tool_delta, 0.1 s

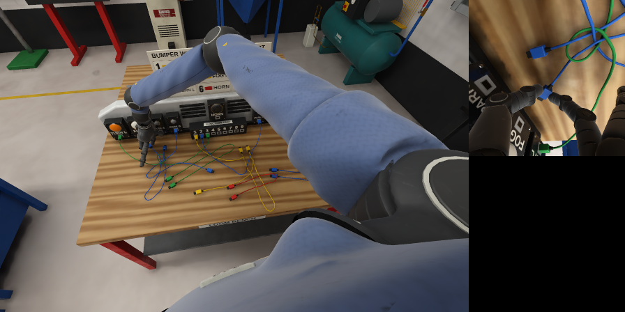R -448 852 715, -20 97 14, -24 9 -97, 66, tips 0 -18 175, 15 126 155, -15 14 178. Base. Head -30 53. Camera 1752, 0 80 60, 100 0 0

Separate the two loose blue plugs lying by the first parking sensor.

R492510507497499486485t500508497m500488496 B500500500
